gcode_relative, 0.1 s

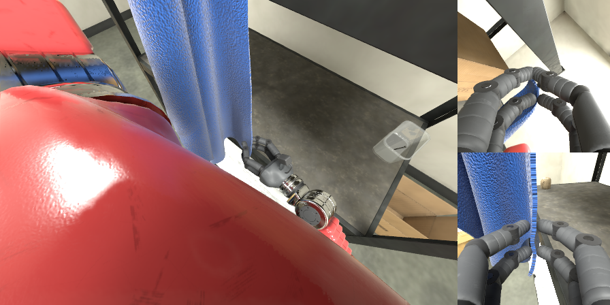R 261 144 989, 16 97 -17, 99 -16 0, 6, tips 18 -11 147, 18 11 147, -18 11 147, -18 -10 147. L 225 281 1764, 58 -81 10, -56 -31 77, 0, tips 18 3 146, 18 -6 147, -18 -4 146, -18 13 145. Head 43 66. Camera 62 41 1422, 30 28 -91, 68 -73 0

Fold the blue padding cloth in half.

T1 G91 G1 X0.0 Y0.0 Z0.0 A0.0 B0.0 C0.0 S0.0
T1 M100 (thumb) 0.0 1.2 0.0
T1 M100 (index) 0.0 -1.3 -0.1
T1 M100 (middle) 0.0 -2.6 0.1
T1 M100 (ring) 0.0 1.2 0.0
